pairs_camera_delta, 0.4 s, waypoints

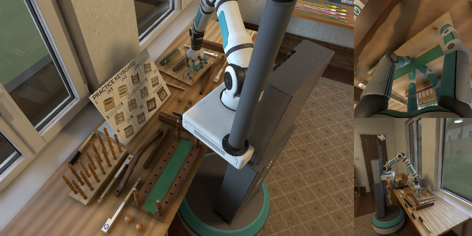R 111 -311 1500, 1 62 78, -81 -46 37, 22, tips 0 -20 146, 89 -29 145, 13 14 146, -13 14 146, -89 -29 145. Base. Camera 1017, 0 -63 -77

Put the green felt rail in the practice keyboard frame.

position x=-1 y=+3 z=+2 rotation rx=+1.0 ry=-0.3 rz=+0.3 grip=-15 thumb thumb_x=+0 thumb_y=+27 thumb_z=-18 index index_x=+0 index_y=+0 index_z=+0 middle middle_x=-3 middle_y=-20 middle_z=-10 ring ring_x=+3 ring_y=-20 ring_z=-11 little little_x=+0 little_y=+0 little_z=+0 | base forward=+0 left=+0 turn_left=+0.0
